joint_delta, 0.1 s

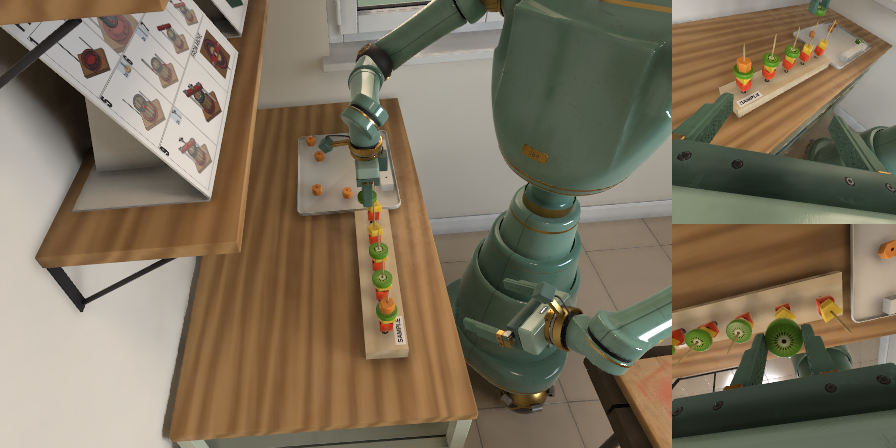R joints 48 36 -52 100 101 -127 131, 448 -212 966, 0 0 -100, -62 -79 0, 40. L joints 32 33 -28 76 128 -89 -55, 486 162 972, 5 -89 -45, -100 -5 0, 110. Torso joints 428. Camera 986 400 1719, -41 -56 -72, -77 64 -6

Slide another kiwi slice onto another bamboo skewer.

R490494506505497492508499 L500499500498500500498500 T501
